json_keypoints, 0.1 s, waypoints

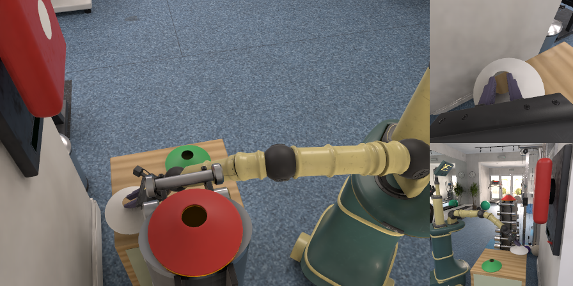R 513 -712 765, 36 -67 -65, -88 -47 0, 24. Camera 921 -117 1840, -55 -35 -76, -54 84 0
{"arm": {"points": [469.6, -631.5, 842.7, 532.7, -701.4, 765.1, 493.9, -722.3, 764.9]}}

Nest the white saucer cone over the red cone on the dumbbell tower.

{"arm": {"points": [469.2, -631.0, 843.9, 535.3, -699.9, 766.9, 491.2, -724.0, 767.1]}}
